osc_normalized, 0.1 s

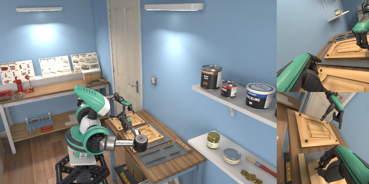R 386 95 74, 1 0 -100, 63 78 0, 6, tips 15 36 124, 23 57 125, 6 57 126, -10 43 56, -22 42 51. L 495 305 108, 6 -41 -91, -68 65 -34, 72, tips 15 12 123, 15 -105 124, 6 -44 74, -10 -40 66, -21 -40 59. Base. Camera -81 -1460 1089, 33 86 -38, 93 -37 -2

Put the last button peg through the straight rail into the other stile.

[0.002, 0.000, -0.006, 0.012, -0.015, 0.000, 1.00, 0.000, 0.000, 0.000, 0.000, 0.000, 0.000, 0.000, 0.000, 0.000, 0.000, 0.000, 0.000, 0.000, 0.000, 0.000, 0.000, 0.000, 0.000, 0.000, 0.000, 0.000, -0.48, 0.000, 0.000, 0.000, 0.000, 0.000, 0.000, 0.000, 0.000, 0.000, 0.000, 0.000, 0.000, 0.000, 0.000, 0.000, 0.000, 0.000, 0.000]
